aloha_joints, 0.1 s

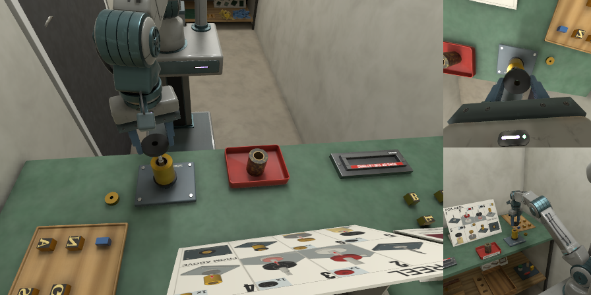R joints -15 48 -31 63 23 75 -28, 700 -4 167, 0 0 -100, 26 -97 0, 55. Torso joints 515. Camera 1046 75 562, -63 12 -77, 13 99 4
[-0.263, 0.835, -0.540, 1.091, 0.405, 1.313, -0.492, 0.50, 0.515]

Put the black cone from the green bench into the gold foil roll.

[-0.267, 0.843, -0.535, 1.098, 0.408, 1.298, -0.488, 0.46, 0.515]
